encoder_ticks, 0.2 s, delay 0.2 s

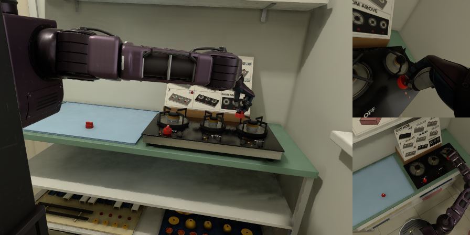R joints 76 77 -77 76 53 -72 67, 484 -574 170, 0 -1 -100, 46 -89 1, 5, tips 14 31 104, 19 49 106, 5 47 105, -9 36 47, -18 35 42. Torso joints 711. Base. Camera -394 -438 417, 94 13 -33, 15 -99 6
2916,2920,1172,2912,2647,1226,2816,5,14,31,104,19,49,106,5,47,105,-9,36,47,-18,35,42,711,0,0,2048

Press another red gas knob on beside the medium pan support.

2891,2925,1173,2829,2627,1191,2911,0,14,48,97,18,40,102,5,38,101,-9,36,47,-18,35,42,711,0,0,2048
